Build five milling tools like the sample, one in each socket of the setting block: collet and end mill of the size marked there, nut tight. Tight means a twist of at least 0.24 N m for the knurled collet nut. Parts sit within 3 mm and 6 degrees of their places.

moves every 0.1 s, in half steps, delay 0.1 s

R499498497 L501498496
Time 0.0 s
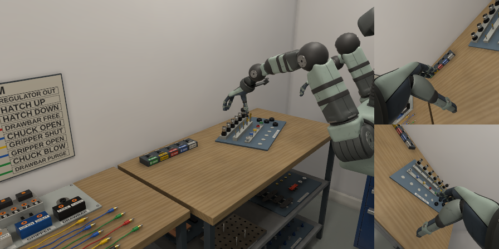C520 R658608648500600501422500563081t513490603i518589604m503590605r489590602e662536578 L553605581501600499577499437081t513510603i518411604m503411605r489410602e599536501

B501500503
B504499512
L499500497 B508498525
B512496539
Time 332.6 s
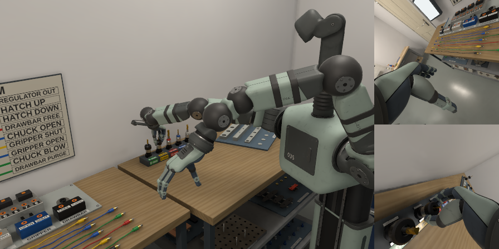C520 R460655616500600500542499591032t513516605i520561605m506562605r492535549e512594555 L495605424501600500593499537081t513510603i518411604m503411605r489410602e587535426

hold
R504498500i500503500r500499503
R504498500500498500500i500502500r500499504
R504498500500480500500i500502500r500499505
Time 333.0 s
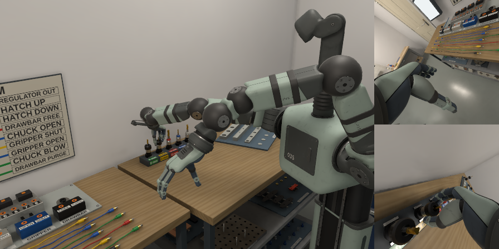C520 R460655616501600500541499591040t512513605i520565605m506566605r492534551e512594556 L495605424501600500593499537081t513510603i518411604m503411605r489410602e587536426

R504498500500454500500
R503494498500426500500r500500502
R504494495500406500500r500500501e537392525
R503496496498396501500r500500501
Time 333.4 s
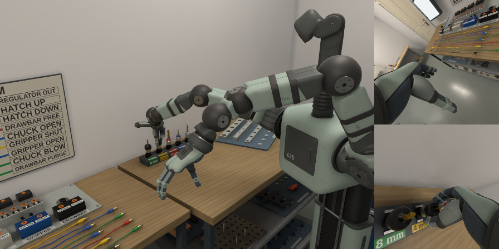C520 R460655616501600500504499600041t512513605i520566605m506566605r492534554e515580557 L495605424501600500593499537081t513510603i518411604m503411605r489410602e587536426

R503498498498394501500
R503500501499394503500
R502500499499392503500
R503498498498390501500
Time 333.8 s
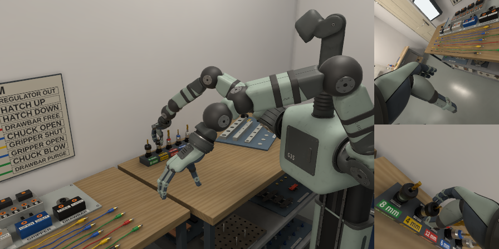C520 R460655616500600501434500575041t513513605i520566605m506566605r492534555e525564566 L495605424501600500593499537081t513510603i518411604m503411605r489410602e587536426

R503496498498392501500
R504496500499392503500
R504498500499390503500t500501500m500499500
R504500500498400501500t500504500i500496500m500496500
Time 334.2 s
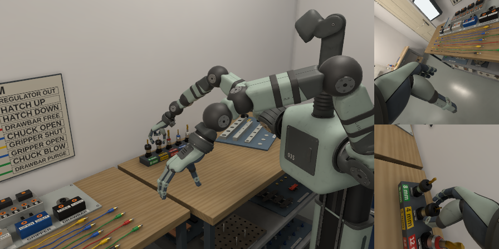C520 R460654615499600501400499507041t513513605i520566605m506566605r492534555e533566580 L495605424501600500593499537081t513510603i518411604m503411605r489410602e587536426

R504502500500412500500t500505500i500495500m500495500
R507500501500434500500t500505500m500495500
R508496502500454500500t500500499i500496500m500496500
R505494502500484500500t500506499i500499500m500498499
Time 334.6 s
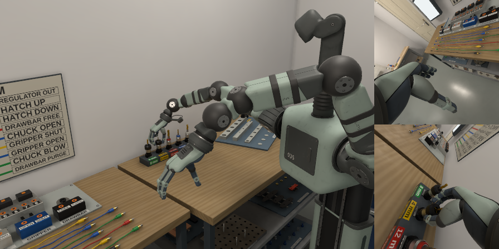C520 R460655615500600500412500452033t513516605i520561605m506561605r492534555e535585591 L495605424501600500593499537081t513510603i518411604m503411605r489410602e587536426

R506496499500512500500t501518496i499494499m499493498r500500498
R503498494500540500500t501520495i499493498m499492497
R503496496500562500500t501515497i499494499m500494498r500500497
R503496501500582500500t502516496i499494499m500492497
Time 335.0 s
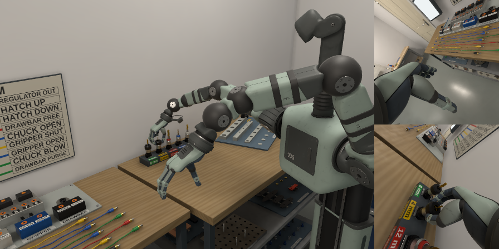C520 R460655616500600500407500464027t512520604i520559605m505559605r492534553e535584591 L495605424501600500593499537081t513510603i518411604m503411605r489410602e587536426

R503496501502598499500t503517495i499493498r500500498
R503496501502606499500r500500498
R503496501502608499500t503521494i499490497m500488496r500500498
R503496501502608499500i499489498r500500498
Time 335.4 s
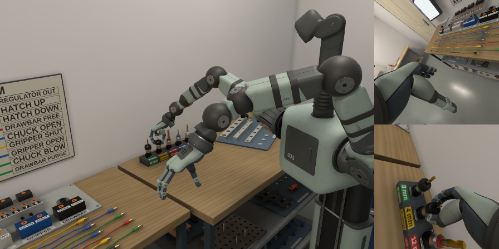C520 R460655616500600500405500532027t513520604i520559605m505559605r492534551e531566577 L495605424501600500593499538081t513510603i518411604m503411605r489410602e587536426

R502496499503608498500t502520494r500500498
R502496499503608498500t502518495i499491498m500490497r500501498
R503496498502610499500t502515496i499493498m500492498
R504496500502608499500t502512498i499495499m500494499
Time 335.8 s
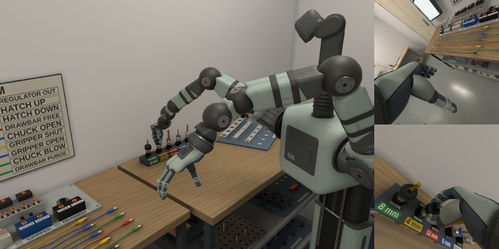C520 R460655616500600501454500589027t513520604i520558605m505559605r492535548e524565563 L495605424501600500593499538081t513510603i518411604m503411605r489410602e587536426

R504496500502608499500t501509498i499496499m500495498r499501499
R504496500502596499500t501507499i499497500m500496499
R504498500500576500500t501506499i499498500m500497499
R505498497500552500500t501503500i500499500m500498500
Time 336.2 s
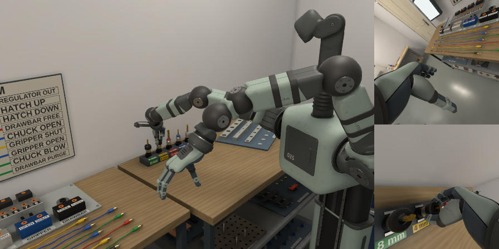C520 R460655616501600500524499597028t512519604i520559605m505559605r491536547e514581556 L495605424501600500593499537081t513510603i518411604m503411605r489410602e587536426

R505496497500528500500t500501500i500500499m500499500r501499501
R506496499500510500500t501500500i500501500m500501500
R506496499500502500500i500501500
Rt501500500i500501500m500502500
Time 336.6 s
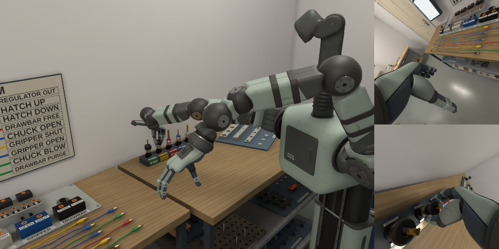C520 R460655616501600500542500591031t512517605i520560605m506560606r492535548e512594556 L495605424501600500593499537081t513510603i518411604m503411605r489410602e587536426

Rt500499500i500502500m500502500
Rt500495500i500505500m500506500r500500501
Ri500505500r500499504
Rr500499505
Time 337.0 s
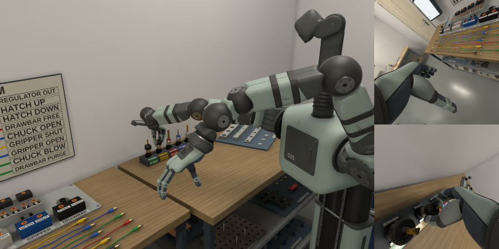C520 R460655616501600500541499591037t513514605i520564605m506564606r492535549e512594556 L495605424501600500593499538081t513510603i518411604m503411605r489410602e587536426

R504498500t500499500r500499505
hold
Rr500500502
hold
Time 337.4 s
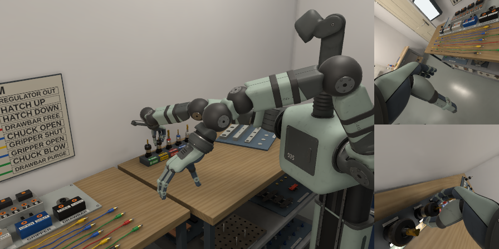C520 R460655616501600500541499591042t513512605i520566605m506567606r492533555e512594556 L495605424501600500593499537081t513510603i518411604m503411605r489410602e587536426

hold
R506498499500474500500
R503498498500446500500
R504494495500420500500e528386509
R504496495499406503500
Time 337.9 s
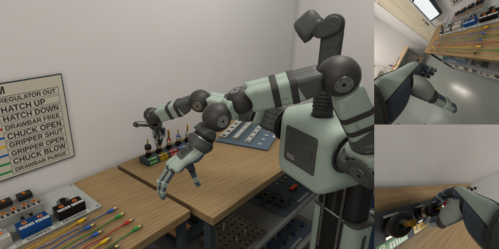C520 R460655616501600500517499598042t513512605i520566605m506567606r492534555e513585556 L495605424501600500593499537081t513510603i518411604m503411605r489410602e587536426

R504496495499396503500
R503500498498392501500
R503500501498394501500
R503500501499394503500e539482556
